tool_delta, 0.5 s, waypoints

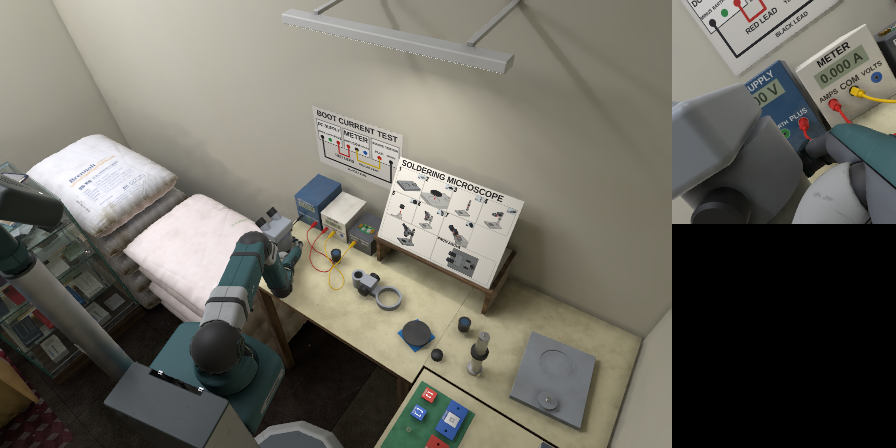R -332 1297 1146, -54 23 81, 83 0 55, 73, tips 15 4 125, 21 92 126, 4 93 126. Base. Camera 2156, -7 72 69, 100 9 0

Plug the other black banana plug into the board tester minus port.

R500502499500500500480t501521499i499488501m500494500 B500500500
